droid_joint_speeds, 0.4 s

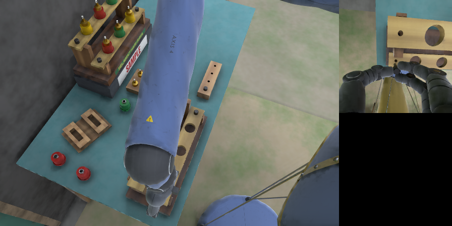R joints 90 -14 -114 111 -71 -7 -77, 413 242 156, 2 -6 -100, 35 -94 6, 4, tips 0 -16 158, 15 13 161, -15 9 160. Torso joints 891. Base. Camera 289 363 944, 33 -38 -86, -73 -68 2

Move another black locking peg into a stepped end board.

[-0.04, -0.11, -0.09, -0.11, -0.06, 0.01, -0.01, 1.00, 0.000, -0.001, 0.003, 0.000, 0.000, 0.000, 0.000, 0.005, 0.003, 0.000, 0.000, 0.000, 0.000]
